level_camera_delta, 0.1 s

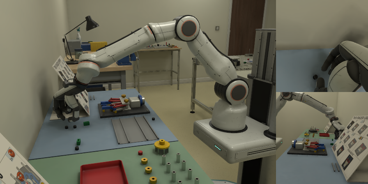R -323 411 984, -1 100 -1, -85 0 53, 10, tips 24 44 155, 25 90 157, 9 62 105, -14 57 94, -30 56 85. Base. Camera 1264, -1 28 96, 100 2 0

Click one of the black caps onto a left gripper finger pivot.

R501500500500501500499t500500500i500499500m500500501r500500500l500500499
